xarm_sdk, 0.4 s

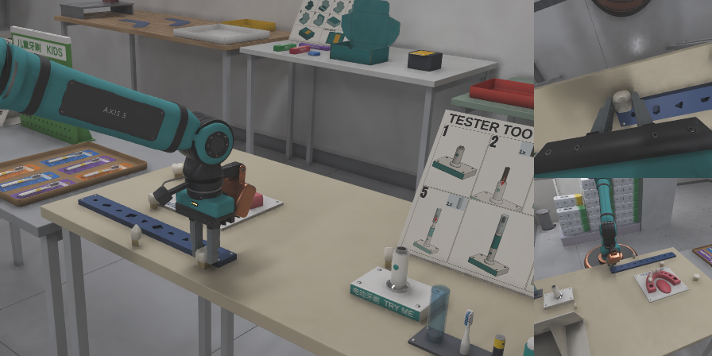R 635 31 829, 0 0 -100, -25 97 0, 31. Camera 93 -993 1404, 52 78 -34, 84 -54 2
arm.set_servo_cartesian([635.2, 31.4, 829.4, -179.9, -0.1, -165.3])
arm.set_gripper_position(237)

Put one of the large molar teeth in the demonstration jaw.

arm.set_servo_cartesian([637.6, 33.0, 856.3, -179.9, -0.1, -165.3])
arm.set_gripper_position(208)
